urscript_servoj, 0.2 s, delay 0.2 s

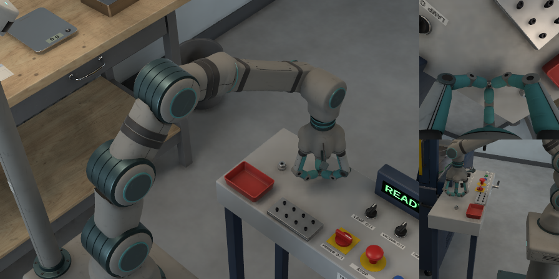R joints 4 14 19 88 0 58 -105, 570 -111 22, 0 0 -100, -19 98 0, 12, tips 0 -16 160, 14 8 160, -14 8 160. Camera -428 -825 1338, 48 54 -70, 71 -71 -6
servoj([0.0750, 0.2423, 0.3334, 1.5430, -0.0036, 1.0194, -1.8369])
rq_move(238)
set_thumb([0.000, -0.016, 0.160])
set_index([0.014, 0.008, 0.160])
set_middle([-0.014, 0.008, 0.160])

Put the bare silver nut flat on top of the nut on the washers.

servoj([-0.0141, 0.1535, 0.3214, 1.5986, -0.0036, 1.0659, -1.7483])
rq_move(255)
set_thumb([0.000, -0.014, 0.159])
set_index([0.010, 0.006, 0.158])
set_middle([-0.011, 0.006, 0.158])
